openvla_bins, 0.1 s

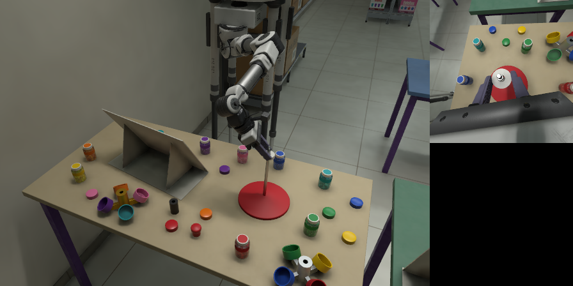R 183 32 1113, 63 68 38, -15 59 -80, 40. Base. Camera 926, -2 -81 -59

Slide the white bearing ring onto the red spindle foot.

128 136 134 128 128 128 69 128 128 128
